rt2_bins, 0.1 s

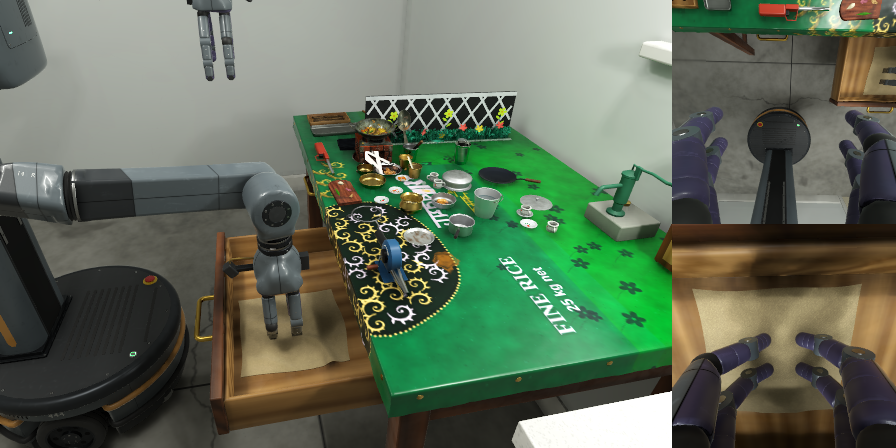R 606 -496 639, 1 0 -100, 0 100 0, 30, tips 22 -25 176, 22 24 176, -22 24 176, -22 -24 176. L 533 -34 1020, 0 0 -100, 0 -100 0, 151, tips 22 88 176, 22 -88 176, -22 -88 176, -22 88 176. Camera 585 -1127 1268, 17 82 -54, 98 -20 0

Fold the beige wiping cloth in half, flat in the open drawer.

0 128 126 132 128 128 128 202 128 128 128 128 128 128 128 128 128 128 128 128 128 128 128 128 128 128 0 128 128 128 128 128 128 128 128 128 128 128 128
